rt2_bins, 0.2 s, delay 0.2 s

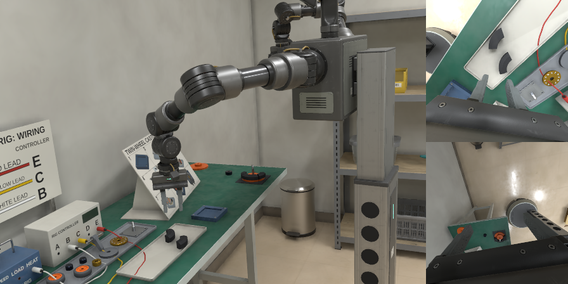R 423 -447 444, 0 0 -100, -99 -16 0, 110. L 404 551 103, 0 0 -100, 81 59 -1, 38. Base. Camera -437 1592 631, 52 -82 -23, -85 -52 -8

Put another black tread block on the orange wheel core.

0 128 128 128 128 128 128 0 128 129 123 128 128 127 167 128 128 128
